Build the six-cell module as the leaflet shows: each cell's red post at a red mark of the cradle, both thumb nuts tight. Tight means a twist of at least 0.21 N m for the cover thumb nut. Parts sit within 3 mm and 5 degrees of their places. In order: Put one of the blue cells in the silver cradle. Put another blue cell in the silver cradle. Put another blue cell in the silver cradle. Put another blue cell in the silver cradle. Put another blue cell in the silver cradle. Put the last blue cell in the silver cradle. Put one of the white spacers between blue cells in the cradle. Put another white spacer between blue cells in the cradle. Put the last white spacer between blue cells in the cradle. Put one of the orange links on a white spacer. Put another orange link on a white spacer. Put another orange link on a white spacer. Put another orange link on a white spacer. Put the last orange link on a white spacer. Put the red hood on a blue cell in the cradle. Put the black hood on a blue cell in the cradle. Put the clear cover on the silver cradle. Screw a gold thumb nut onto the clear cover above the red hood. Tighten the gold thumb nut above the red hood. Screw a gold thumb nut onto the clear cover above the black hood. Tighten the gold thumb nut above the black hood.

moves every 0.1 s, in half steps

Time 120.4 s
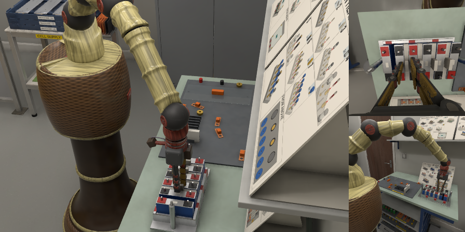C537 R495750501500600500523500597022e450620575

hold
hold
R499484502
R498466504
R498438505
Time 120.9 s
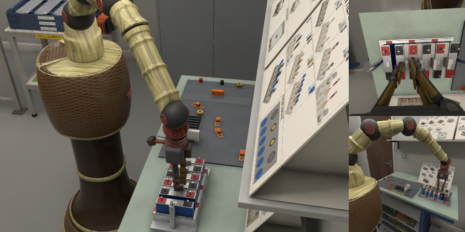C537 R495748501500600500523500597022e450619576

R498424514
R501436538
R505464570
R507488604
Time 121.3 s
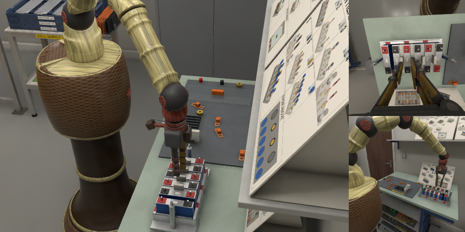C537 R495737508500600500523500597022e448608582

R510492622
R509496635500498500500
R508494637
R507496638
